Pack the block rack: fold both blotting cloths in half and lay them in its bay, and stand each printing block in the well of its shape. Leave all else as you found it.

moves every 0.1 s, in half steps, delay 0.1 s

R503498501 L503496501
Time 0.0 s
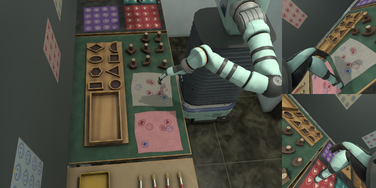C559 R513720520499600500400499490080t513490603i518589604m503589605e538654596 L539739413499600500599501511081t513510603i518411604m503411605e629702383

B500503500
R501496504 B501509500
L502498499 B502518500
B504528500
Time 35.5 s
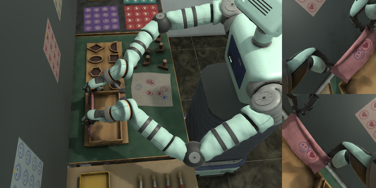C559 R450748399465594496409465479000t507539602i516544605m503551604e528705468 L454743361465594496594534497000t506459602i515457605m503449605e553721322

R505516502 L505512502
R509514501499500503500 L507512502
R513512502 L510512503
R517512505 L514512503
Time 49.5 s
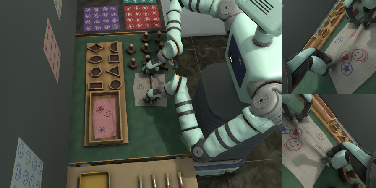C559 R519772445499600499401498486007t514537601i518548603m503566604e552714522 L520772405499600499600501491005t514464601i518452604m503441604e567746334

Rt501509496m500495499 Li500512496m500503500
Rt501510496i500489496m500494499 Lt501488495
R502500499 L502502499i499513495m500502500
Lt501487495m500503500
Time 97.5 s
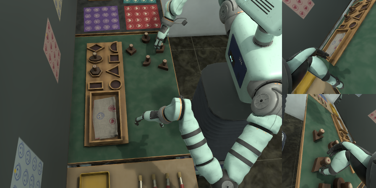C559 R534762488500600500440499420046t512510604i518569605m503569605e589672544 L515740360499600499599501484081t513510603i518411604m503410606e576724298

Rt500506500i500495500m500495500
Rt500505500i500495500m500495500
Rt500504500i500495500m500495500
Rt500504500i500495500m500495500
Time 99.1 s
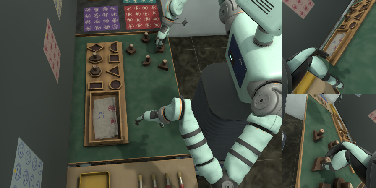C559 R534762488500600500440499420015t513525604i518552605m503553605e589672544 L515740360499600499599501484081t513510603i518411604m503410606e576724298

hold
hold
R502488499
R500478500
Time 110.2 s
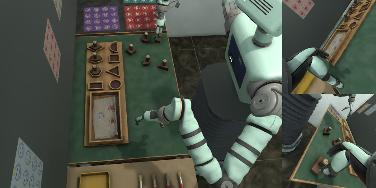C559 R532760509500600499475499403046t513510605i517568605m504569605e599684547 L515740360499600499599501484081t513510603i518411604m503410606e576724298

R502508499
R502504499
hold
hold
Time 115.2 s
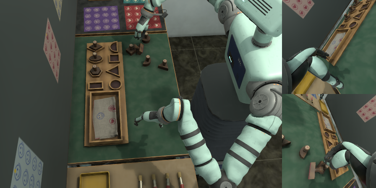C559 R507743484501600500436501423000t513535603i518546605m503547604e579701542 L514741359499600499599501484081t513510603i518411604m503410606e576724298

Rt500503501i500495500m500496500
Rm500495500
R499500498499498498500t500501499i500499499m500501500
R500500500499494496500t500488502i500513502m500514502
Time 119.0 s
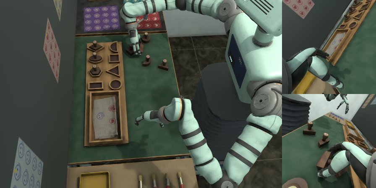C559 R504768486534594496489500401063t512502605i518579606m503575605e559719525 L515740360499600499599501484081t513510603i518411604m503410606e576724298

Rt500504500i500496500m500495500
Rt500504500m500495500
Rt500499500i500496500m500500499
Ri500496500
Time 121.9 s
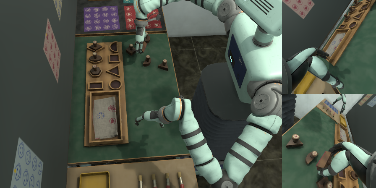C559 R507749471508599507471509405053t513505605i517570605m503570605e565710534 L515740360499600499599501484081t513510603i518411604m503410606e576724298

R503500456511514524500
R501500457511514524500
R501502457511514524500
R503502456511514524500t500520498e483530476
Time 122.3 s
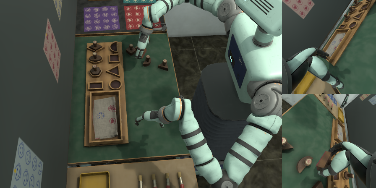C559 R506750461491598516460511409053t513505605i517570605m503570605e564712532 L515740360499600499599501484081t513510603i518411604m503410606e576724298

R503502456511512524500
R501502457511512524500
R501500457511514524500
R501500457511514524500
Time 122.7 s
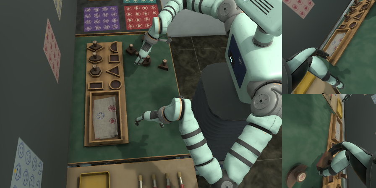C559 R506751452476594526449510415053t512505605i517570605m503570605e559718526 L515740359499600499599501484081t513510603i518411604m503410606e576724298

R500500458511512524500
R500502460510512522500
R504504458510512522500
R504510458510512522500
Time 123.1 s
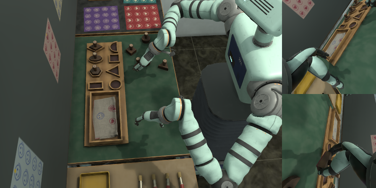C559 R505752443464586536439507421052t512505605i517570605m503570605e554725517 L515740359499600499599501484081t513510603i518411604m503410606e576724298

R500520460509512518500
R502526463508510516500
R503532467507506514500
R504534471504504511500
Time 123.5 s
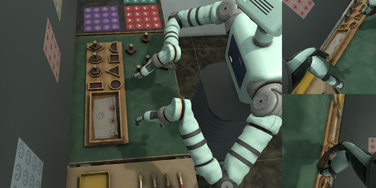C559 R504757434456578545432503427052t512505605i517570605m503570605e551733504 L515741359499600499599501484081t513510603i518411604m503410606e576724298

R504534475503504508500
R502532482502502506500
R503528490
R503524497
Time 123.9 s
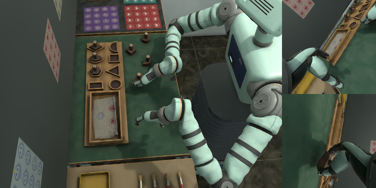C559 R504765430453574548430501429052t512505605i517570605m503570605e552739498 L515741359499600499599501484081t513510603i518411604m503410606e576724298

R503518501500500500500
R501510502
R501504502
hold
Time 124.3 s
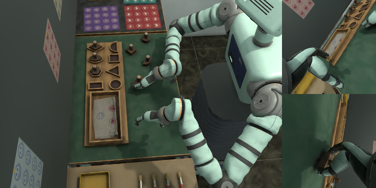C559 R504769429453574548430501429052t512505605i517570605m503570605e553740498 L515740359499600499599501484081t513510603i518411604m503410606e576724298

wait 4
R501498502
hold
hold
hold
R503498501
R503502501
R502504499
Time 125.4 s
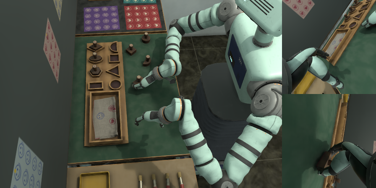C559 R504769430453574548430501429052t512505605i517570605m503570605e553740498 L515741359499600499599501484081t513510603i518411604m503410606e576724298

R502502499
R503502501
R503502501
R501502502e494496500
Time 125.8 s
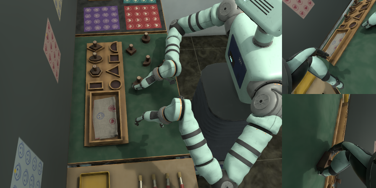C559 R504771430453574548430501429052t512505605i517570605m503570605e554740498 L515741359499600499599501484081t513510603i518411604m503410606e576724298

R501502502
R501496502
hold
hold
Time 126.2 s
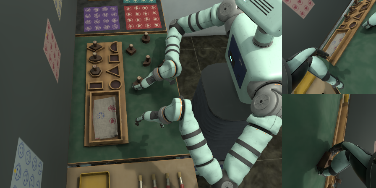C559 R504771430453574548430501429052t512505604i517570605m503570605e553740498 L515740359499600499599501484081t513510603i518411604m503410606e576725298

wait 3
Rt500513500i500492500m500495499
Rt500503500i500498500m500499500
Rt500499500i500501500m500501500
Rt500499500i500502500m500502500
Rt500498500i500502500m500502500
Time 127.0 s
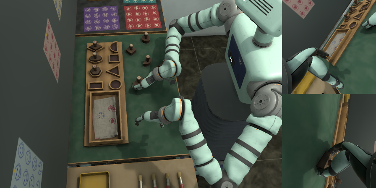C559 R504771430453574548430501429056t512503604i517572605m503572605e553740498 L515741359499600499599501484081t513510603i518411604m503410606e576724298

Rt500498500i500502500m500503500
Rt500494500i500507500m500507500
Rt500494500i500509500m500508500
Rt501496500m500507500
hold
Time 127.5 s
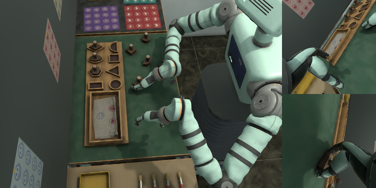C559 R504771430453574548430501429068t512498604i517578606m503578605e553740498 L515741359499600499599501484081t513510603i518411604m503410606e576724298

hold
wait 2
R502494499497500499500
R500488500494500496500
R501484502491500493500
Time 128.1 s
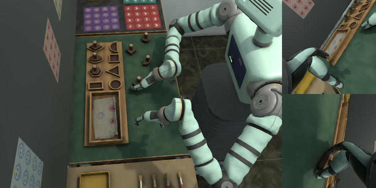C559 R504771429453575547430501429072t513497604i517582605m503582605e553740498 L515741359499600499599501484081t513510603i518411604m503410606e576724298

R501484504490500489500
R499482504486500486500
R498482505481500483500
R498486505480500480500
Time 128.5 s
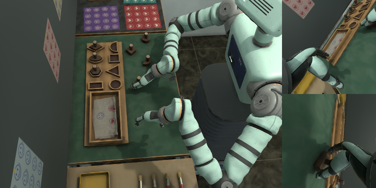C559 R504768430460582541430501429072t513497604i517582605m503582605e552738501 L515741359499600499599501484081t513510603i518411604m503410606e576724298

R498488507480500480500
R499486504478500480500
R498486505477502478500
R498488505477500478500
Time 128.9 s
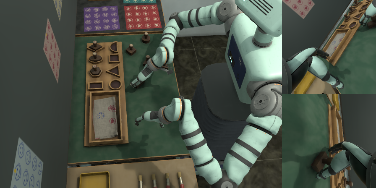C559 R504765430473592527430500429072t513497604i517582605m503582605e552734505 L515741359499600499599501484081t513510603i518411604m503410606e576724298

R498488505478500480500
R498488505480500480500
R498488507480500480500
R499488504481500483500
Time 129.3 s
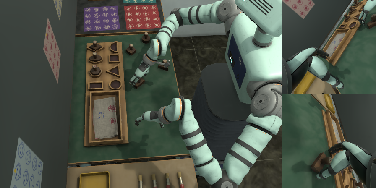C559 R503763431489599511430500429072t513497604i517582605m503582605e553731510 L515740359499600499599501484081t513510603i518411604m503410606e576724298

R499492503485500488500
R500494500491500493500
R501496502496500495500
hold
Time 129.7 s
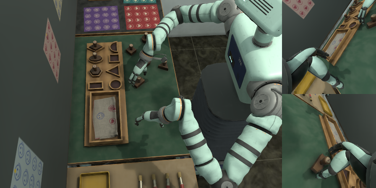C559 R503762431498600500430499429072t513497604i517582605m503582605e554730512 L515740359499600499599501484081t513510603i518411604m503410606e576724298

hold
Rt500501500i500499500m500499500
Rt500505500i500495500m500495500
hold
Rt500505500i500496500m500495500
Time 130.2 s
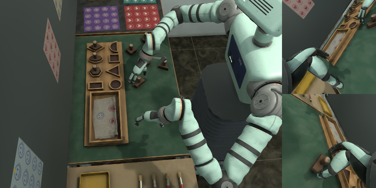C559 R503762431500600499430499429067t513499605i517579605m503579605e554730512 L515740359499600499599501484081t513510603i518411604m503410606e576724298

Rt500505500i500496500m500495500
Rt500505500i500495500m500495500
Rt500505500m500495500
Rt500504500i500496500m500495500
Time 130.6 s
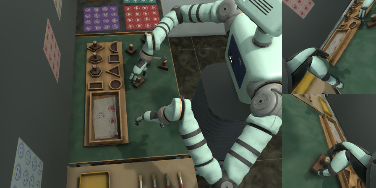C559 R503762431500600499430499429056t513505605i517574605m503573605e554730512 L515740359499600499599501484081t513510603i518411604m503410606e576724298

Rt500504500i500495500m500495500
Rt500504500m500495500
Rt500504500i500495500m500495500
Rt500504500i500495500m500495500
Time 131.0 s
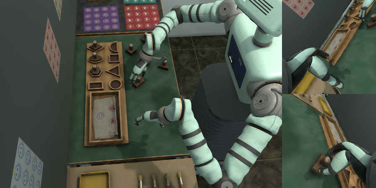C559 R503762431500600499430499429046t513509605i517569605m503568605e554730512 L515740359499600499599501484081t513510603i518411604m503410606e576724298

Rt500504500i500495500m500495500
Rt500504500i501495500m500495500
Rt500504500i501495500m500495500
Rt500504500i500495500m500495500
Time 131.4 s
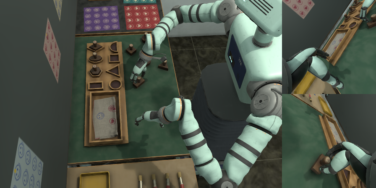C559 R503762431500600499430499429036t513514605i518563605m503562605e554730512 L515740359499600499599501484081t513510603i518411604m503410606e576724298

Rt500504500i500494500m500495500
Rt500504500i500495500m500495500
Rt500505500i500494500m500495500
Rt500505500i500494500m500495500
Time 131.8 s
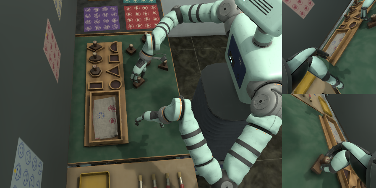C559 R503762431500600499430499429025t513518605i518556605m503556605e554730512 L515740359499600499599501484081t513510603i518411604m503410606e576724298

Rt500505500i500494500m500495500
Rt500505500m500495500
Rt499500500i500499500m500495500
Rt500505498i499495498m500499499
